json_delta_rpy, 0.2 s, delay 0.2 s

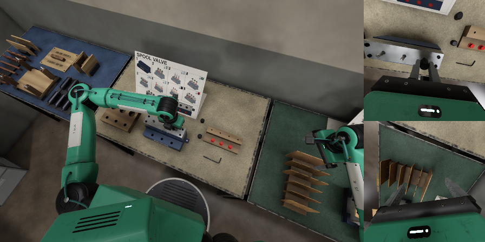R 502 -518 232, 0 0 -100, 92 39 0, 110. L 469 72 158, 0 0 -100, -10 -100 0, 23. Base. Camera 209 -113 942, 36 18 -92, 31 -95 -7

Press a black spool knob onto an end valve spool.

{"right": {"position": {"x": -0.4, "y": -0.2, "z": 0.1}}, "left": {"position": {"x": -0.3, "y": -0.3, "z": -3.2}, "grip": 0.00}}
